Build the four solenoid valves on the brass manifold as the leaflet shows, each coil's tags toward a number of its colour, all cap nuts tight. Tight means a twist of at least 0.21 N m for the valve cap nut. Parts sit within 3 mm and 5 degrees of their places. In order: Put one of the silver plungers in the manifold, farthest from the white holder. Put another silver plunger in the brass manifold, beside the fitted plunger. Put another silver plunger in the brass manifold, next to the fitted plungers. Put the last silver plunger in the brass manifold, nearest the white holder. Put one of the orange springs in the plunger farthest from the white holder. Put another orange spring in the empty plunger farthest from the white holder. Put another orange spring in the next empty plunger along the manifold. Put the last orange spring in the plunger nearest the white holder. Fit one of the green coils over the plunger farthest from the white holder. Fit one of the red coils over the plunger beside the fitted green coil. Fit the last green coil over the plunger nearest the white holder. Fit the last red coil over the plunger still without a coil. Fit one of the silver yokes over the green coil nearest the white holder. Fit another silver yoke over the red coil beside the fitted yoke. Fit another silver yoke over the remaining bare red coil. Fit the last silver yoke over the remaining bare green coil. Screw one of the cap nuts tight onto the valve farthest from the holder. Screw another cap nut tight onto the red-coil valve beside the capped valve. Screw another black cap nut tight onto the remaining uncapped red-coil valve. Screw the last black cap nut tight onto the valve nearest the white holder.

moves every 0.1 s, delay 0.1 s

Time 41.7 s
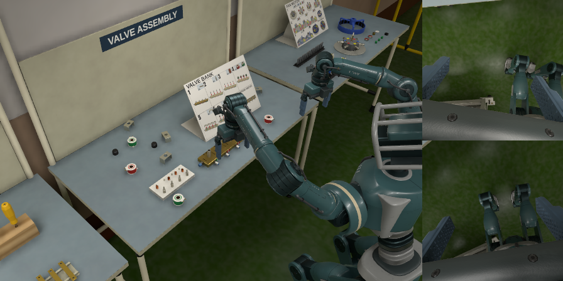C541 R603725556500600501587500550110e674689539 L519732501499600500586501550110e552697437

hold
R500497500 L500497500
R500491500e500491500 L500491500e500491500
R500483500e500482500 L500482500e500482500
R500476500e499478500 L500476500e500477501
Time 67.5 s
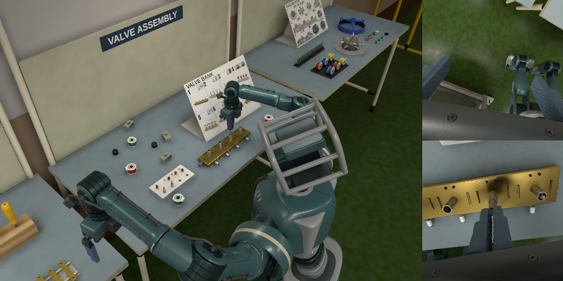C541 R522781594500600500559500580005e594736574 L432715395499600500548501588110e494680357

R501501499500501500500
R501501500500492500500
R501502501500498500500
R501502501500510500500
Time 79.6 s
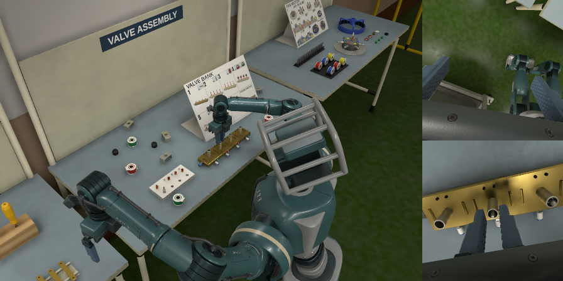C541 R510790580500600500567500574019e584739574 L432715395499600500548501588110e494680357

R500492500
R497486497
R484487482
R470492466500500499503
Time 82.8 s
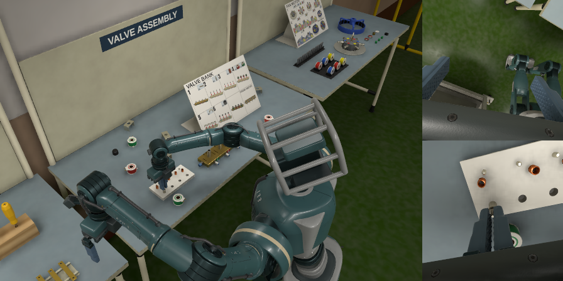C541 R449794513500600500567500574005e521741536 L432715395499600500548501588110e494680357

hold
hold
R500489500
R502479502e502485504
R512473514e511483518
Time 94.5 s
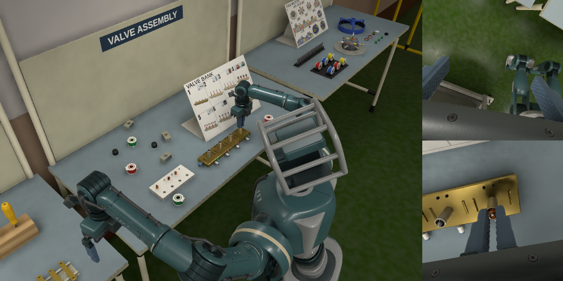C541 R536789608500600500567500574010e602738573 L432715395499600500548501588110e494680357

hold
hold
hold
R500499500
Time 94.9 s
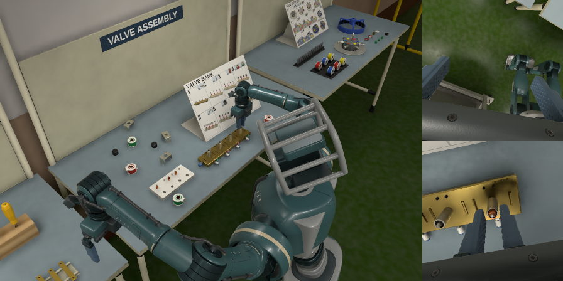C541 R536789608500600500567500574020e602738573 L432715395499600500548501588110e494680357

R500493500
R497487497
R482488484
R467493469500500500504e482497503
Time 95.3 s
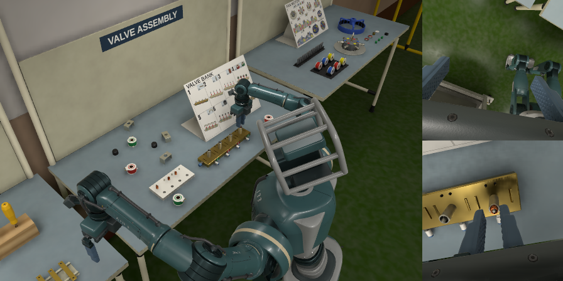C541 R533785606500600500567500574020e600737573 L432715395499600500548501588110e494680357

R457497460e474499503
R453499457e466500503
R451501455e461501501
R451501456
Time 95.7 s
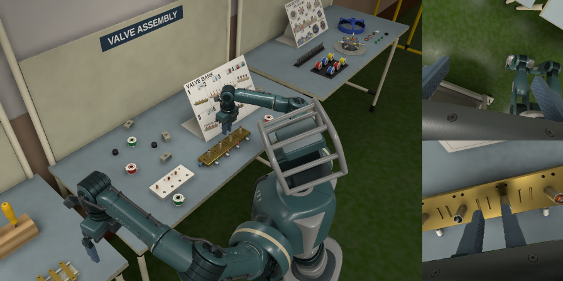C541 R512785587500600500567500574024e586737574 L432715395499600500548501588110e494680357

R452501455
R452501455
R452501456
R451501456e450497485
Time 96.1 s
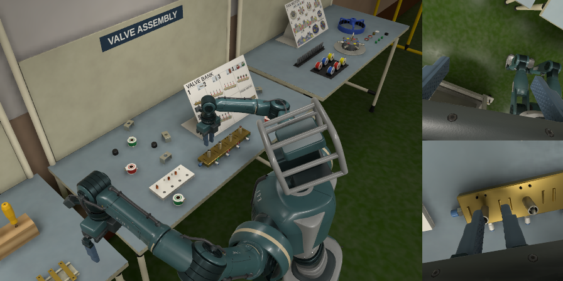C541 R494785570500600500567500574024e571738572 L432715395499600500548501588110e494680357

R451501455
R452501455
R452503456
R455506459
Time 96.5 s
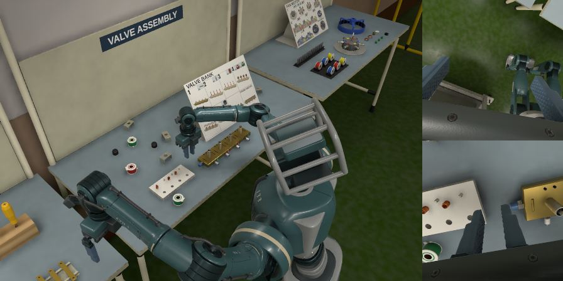C541 R470786549500600500567500574024e544738561 L432715395499600500548501588110e494680357

R466513469
R480518483
R492514493
R498507498
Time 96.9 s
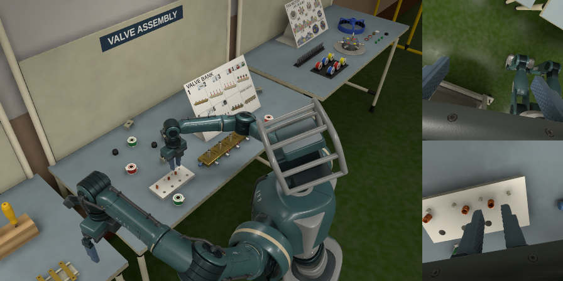C541 R460792539500600500567500574024e534741552 L432715395499600500548501588110e494680357

hold
R500501501500500500500
R500500501
hold
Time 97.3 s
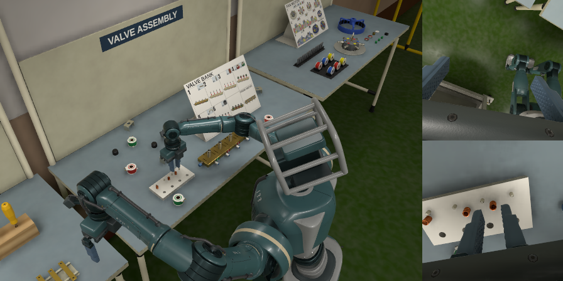C541 R460792539500600500567500574024e534741552 L432715395499600500548501588110e494680357

R500501500
R501508500
R501516500
R501515500
R500509500500500500495
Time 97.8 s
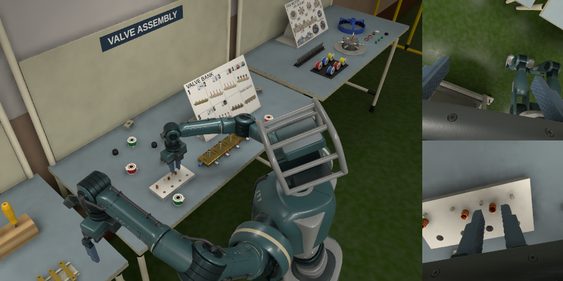C541 R460797539500600500567500574024e534743552 L432715395499600500548501588110e494680357

R500504500
R500503500
hold
R500500500500500500488
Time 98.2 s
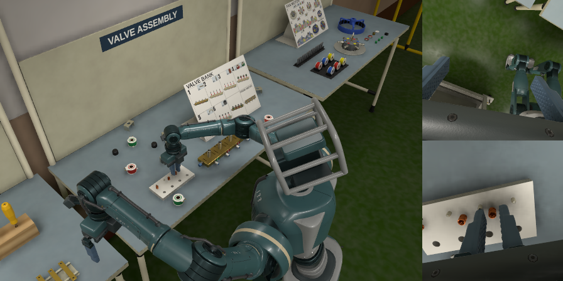C541 R460799539500600500567500574019e534744552 L432715395499600500548501588110e494680357

Re501496501
hold
R500500500
hold
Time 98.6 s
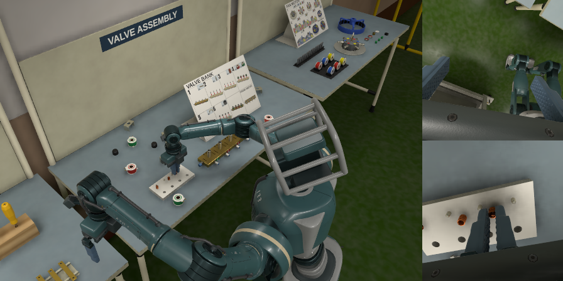C541 R460799539500600500567500574010e534743552 L432715395499600500548501588110e494680357

hold
R500492500
R502483501
R510471509
R520465518
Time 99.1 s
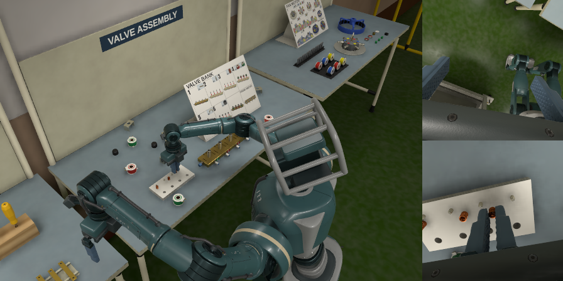C541 R460795540500600500567500574010e534742553 L432715395499600500548501588110e494680357

R533472530
R544485539e545493531
R549494543
R550497543
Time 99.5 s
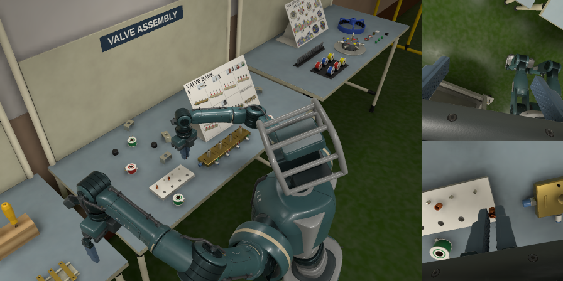C541 R476783554499600500567500574010e553737566 L432715395499600500548501588110e494680357

R550498543
R549497543
R549497543e549495512
R549498543
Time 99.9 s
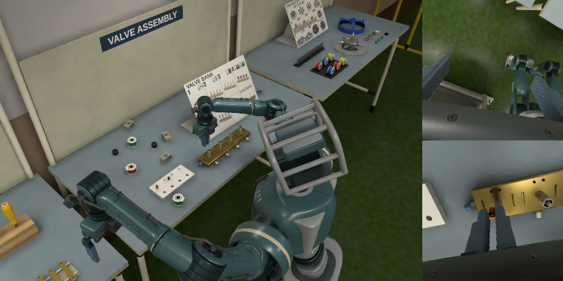C541 R498782573499600500567500574010e575737573 L432715395499600500548501588110e494681357

R548497543
R546499541
R536503532
R524507522
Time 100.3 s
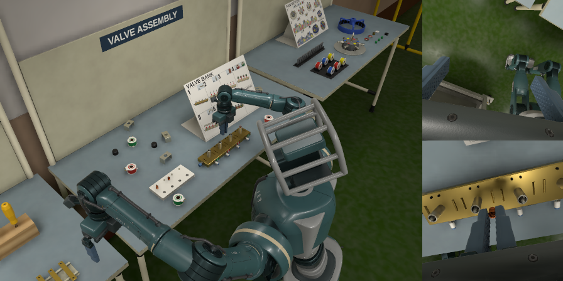C541 R519781590500600500567500574010e592737574 L432715395499600500548501588110e494681357

R512507511
R504505503
hold
hold
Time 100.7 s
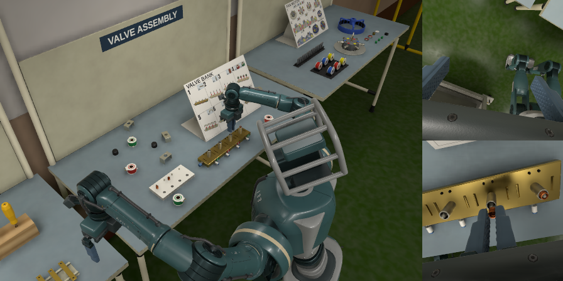C541 R523784594500600500567500574010e595737574 L432715395499600500548501588110e494681357

hold
R499503500
R499505500
R499507499
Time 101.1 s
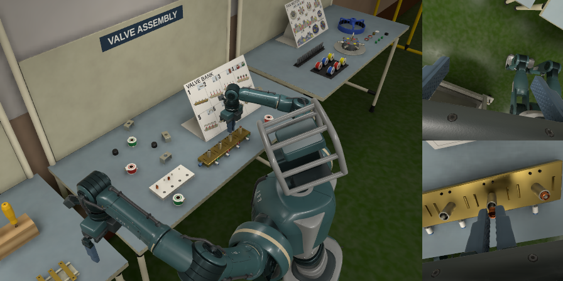C541 R523785594500600500567500574010e595737574 L432715395499600500548501588110e494681357

R500506499
R500506500
R500506500
R500504500
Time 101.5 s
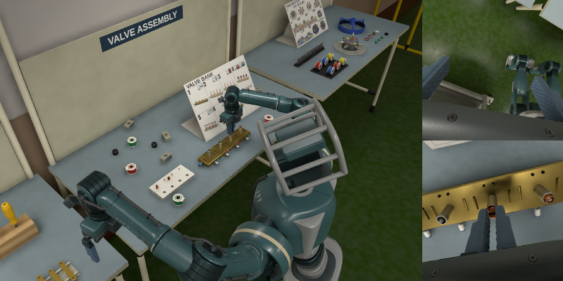C541 R523788594500600500567500574010e595738574 L432715395499600500548501588110e494681357

hold
hold
R500502500
R500504500
hold
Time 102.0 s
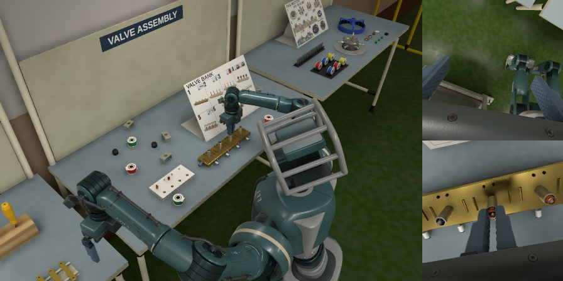C541 R523789594500600500567500574010e595738574 L432715395499600500548501588110e494681357

R499501500500500500510
hold
R500501500
hold
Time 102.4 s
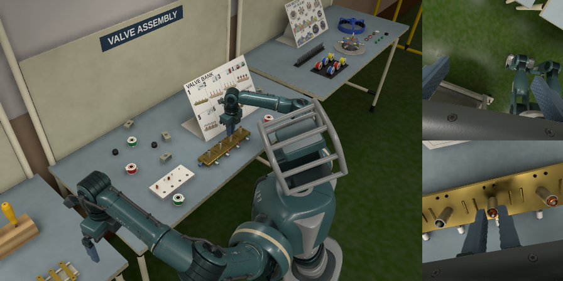C541 R523789594500600500567500574020e595739574 L432715395499600500548501588110e494681357

R500499500
R500492500
R497487498
R484488486
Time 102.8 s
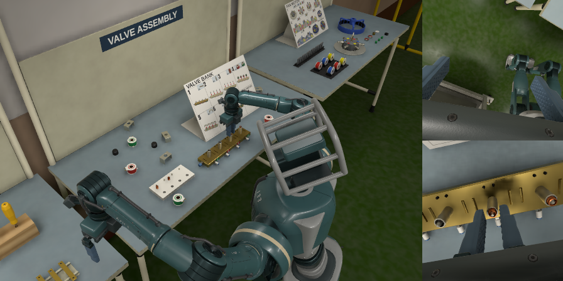C541 R523787594500600500567500574020e594738574 L432715395499600500548501588110e494681357

R470493472500500500504e477498501
R460497463e467496501
R457500460e461499498
R455501460e458501496
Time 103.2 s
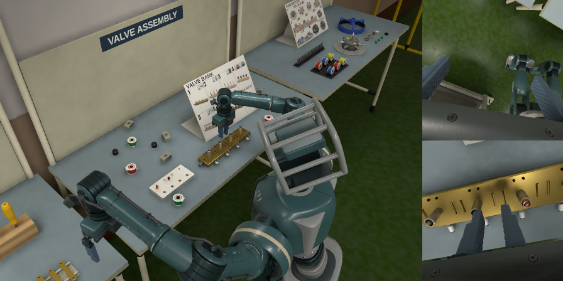C541 R511785584500600500567500574024e585737574 L432715395499600500548501588110e494680357

R455501460e456501493
R455501459
R455500459
R455501458
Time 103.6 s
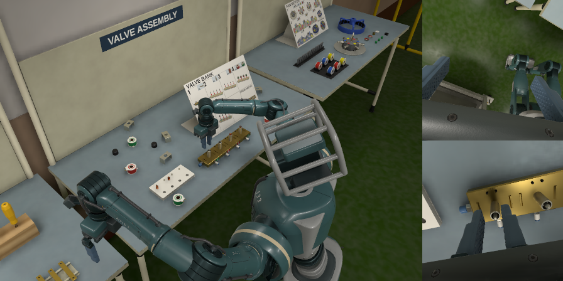C541 R489785564500600500567500574024e561738569 L432715395499600500548501588110e494681357

R455502459
R454502460
R455502460e453496469
R456503460
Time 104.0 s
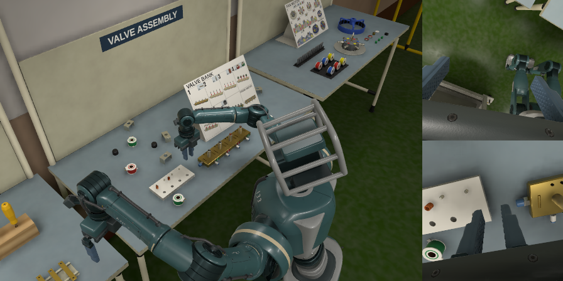C541 R469786546500600500567500574024e540738558 L432715395499600500548501588110e494680357

R459506462
R470514472
R482517485
R493513495
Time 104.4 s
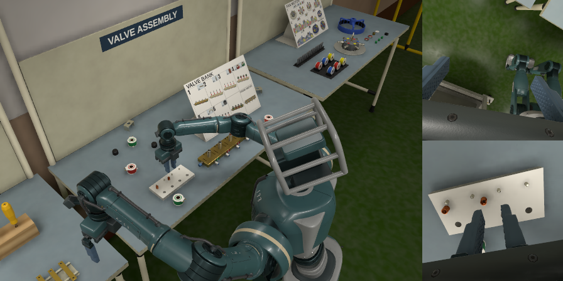C541 R454790532500600500567500574024e527739545 L432715395499600500548501588110e494680357

R498507499
hold
hold
hold
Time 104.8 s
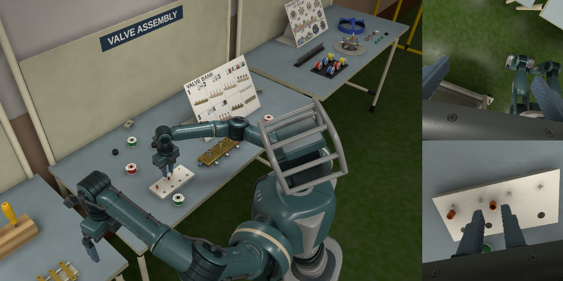C541 R453792531500600500567500574024e527740545 L432715395499600500548501588110e494680357

hold
hold
R500508500
R500516500
R500515500
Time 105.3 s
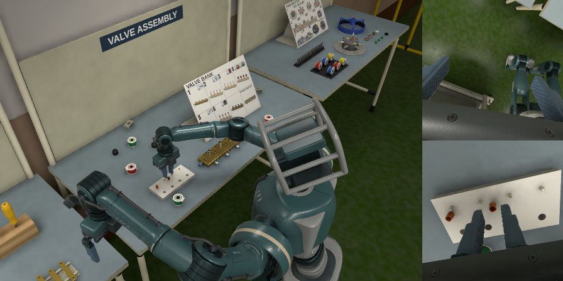C541 R453796532500600500567500574024e527742545 L432715395499600500548501588110e494680357

R500509500500500500495
R500504500
R500502500
hold
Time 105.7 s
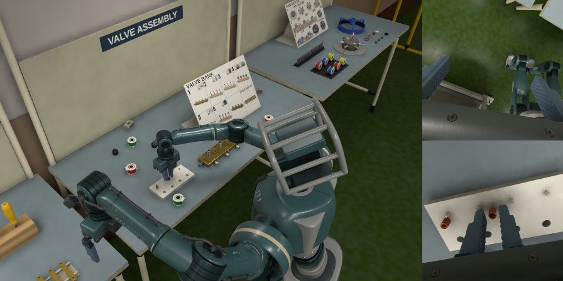C541 R453798532500600500567500574019e527743544 L432715395499600500548501588110e494680357

R500501500500500500488
hold
R500500500
hold
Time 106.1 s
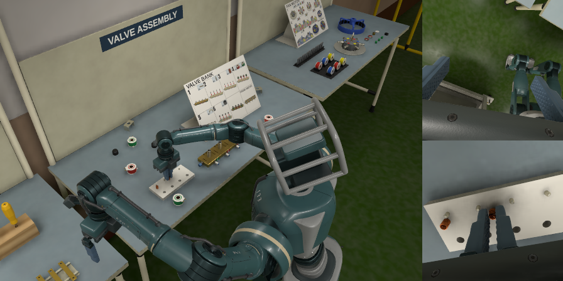C541 R453799532500600500567500574010e527743544 L432715395499600500548501588110e494680357

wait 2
R500492500
R502484501
R513479511
R526480523e524489528
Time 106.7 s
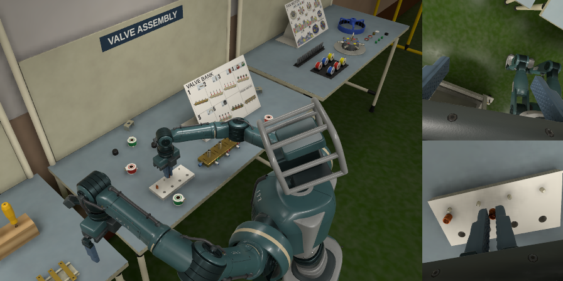C541 R454794532500600500567500574010e527742545 L432715395499600500548501588110e494680357

R536484532e535492535
R541487536e541495535
R544490537e543497532
R544491538e545497528
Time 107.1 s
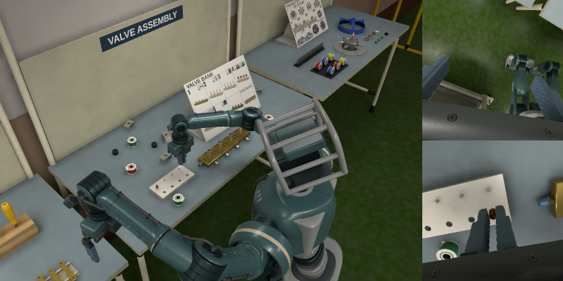C541 R472787548499600500567500574010e546738562 L432715395499600500548501588110e494680357

R544491538e545496524
R543490538
R543491538
R544491538
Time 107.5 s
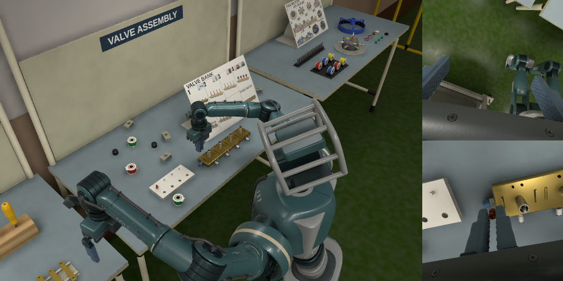C541 R491783565499600500567500574010e566737571 L432715395499600500548501588110e494681357

R543493537
R539496534
R529504525
R518509516
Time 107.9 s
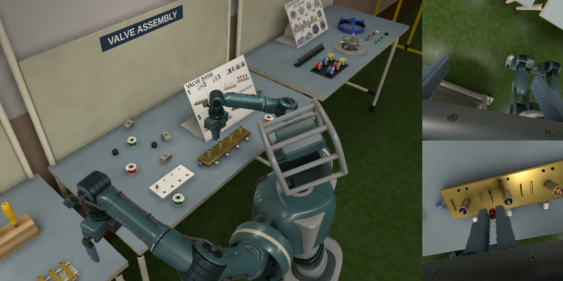C541 R507781578500600500568500574010e579737574 L432715395499600500548501588110e494681357

R508509508
R502506502
hold
hold
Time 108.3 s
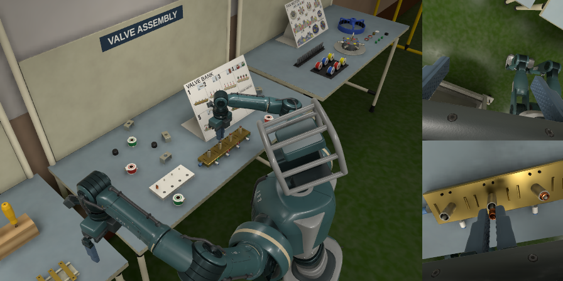C541 R510784581500600500567500574010e584738574 L432715395499600500548501588110e494681357

hold
R500502500
R499505500
R499507500
R500506500
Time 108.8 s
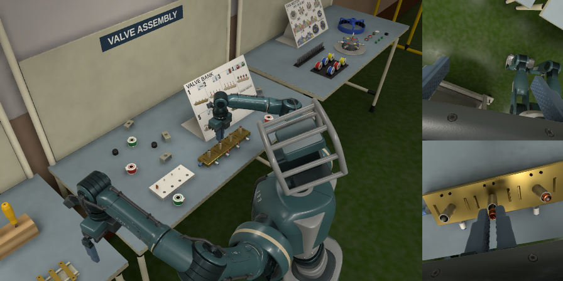C541 R509786580500600500567500574010e584739574 L432715395499600500548501588110e494681357

R500506500e501499500
R500506500e501498500
R500504500
hold
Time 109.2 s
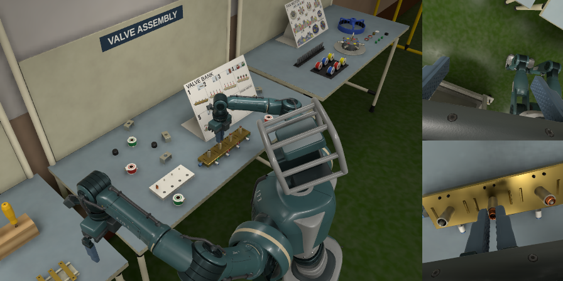C541 R509788580500600500567500574010e584738574 L432715395499600500548501588110e494680357

hold
hold
R500502500
R500503500
R500503500
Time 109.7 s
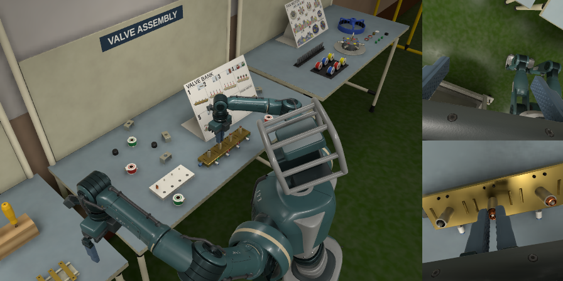C541 R510789580500600500567500574010e584738574 L432715395499600500548501588110e494680357

R500502500500500500510
hold
hold
hold
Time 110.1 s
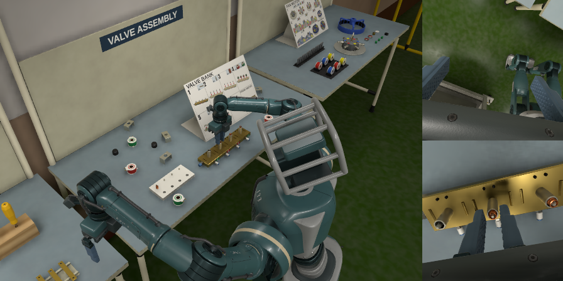C541 R510789580500600500567500574020e584739574 L432715395499600500548501588110e494680357

R500499500
R500493500
R497486498
R485487486
R471493473500500500504
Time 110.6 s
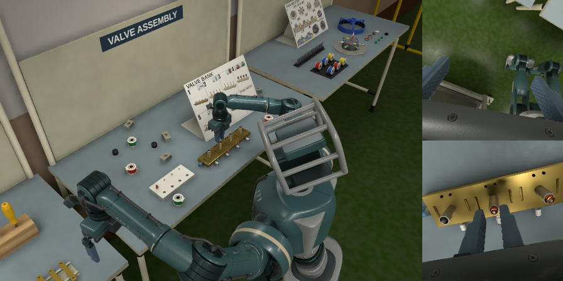C541 R507785578500600500568500574020e582738574 L432715395499600500548501588110e494680357

R460498464
R457500461
R457501460e455497488
R457502460
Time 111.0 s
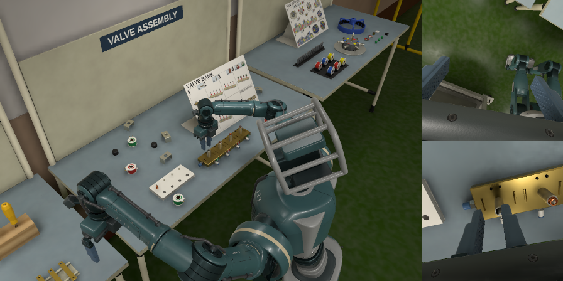C541 R489785562500600500567500574024e563738570 L432715395499600500548501588110e494680357

R456502460
R456502460
R456501460
R456501459
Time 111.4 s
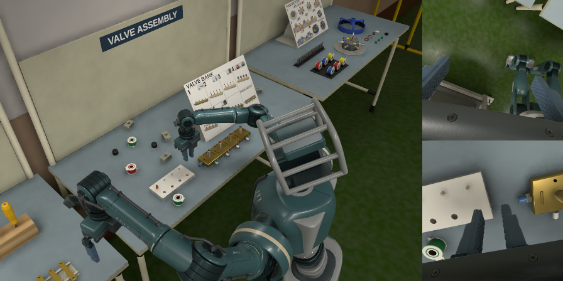C541 R469786544500600500567500574024e542738560 L432715395499600500548501588110e494680357

R456502459
R456502460e459495458
R457504461e462494453
R459506464
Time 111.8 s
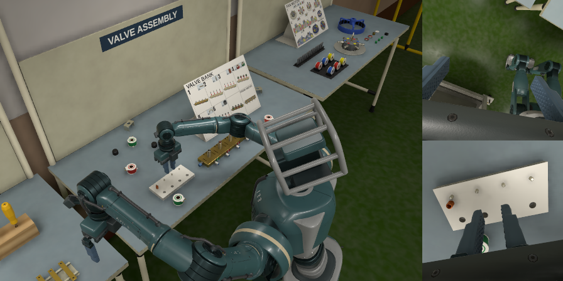C541 R453787529500600500568500574024e528737547 L432715395499600500548501588110e494680357

R471511473
R483515484
R492512495
R497506499
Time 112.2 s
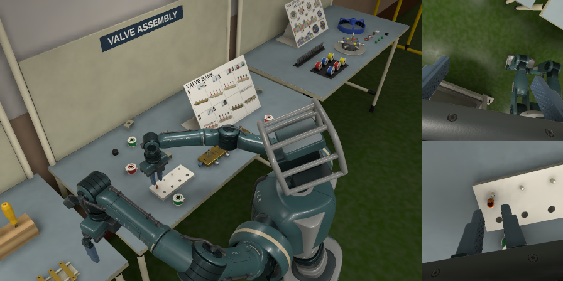C541 R442792519500600500567500574024e516738528 L432715395499600500548501588110e494680357

hold
hold
hold
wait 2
R500509500
